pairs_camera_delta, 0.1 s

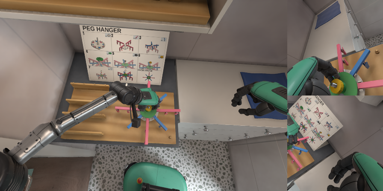R 291 34 425, -6 40 91, -33 -87 36, 10, tips 15 34 124, 24 59 125, 7 59 125, -10 40 66, -21 39 59. L 19 56 635, -8 41 91, -95 26 -20, 31, tips 16 -25 124, 24 -70 125, 6 -71 125, -10 -42 56, -22 -42 51. Base. Camera 747, 6 -40 -92

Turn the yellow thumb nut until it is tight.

R: position x=+0 y=-1 z=+1 grip=-1 thumb thumb_x=+0 thumb_y=+0 thumb_z=+0 index index_x=+0 index_y=+0 index_z=+0 middle middle_x=+0 middle_y=+0 middle_z=+0 ring ring_x=+0 ring_y=+0 ring_z=+0 little little_x=+0 little_y=+0 little_z=+0 | L: position x=+1 y=+0 z=-1 rotation rx=+1.7 ry=-7.0 rz=-17.0 grip=-1 thumb thumb_x=+0 thumb_y=+0 thumb_z=+0 index index_x=+0 index_y=+1 index_z=+0 middle middle_x=+0 middle_y=+1 middle_z=+0 ring ring_x=+0 ring_y=+1 ring_z=+0 little little_x=+0 little_y=+0 little_z=+0 | base forward=+0 left=+0 turn_left=+0.0
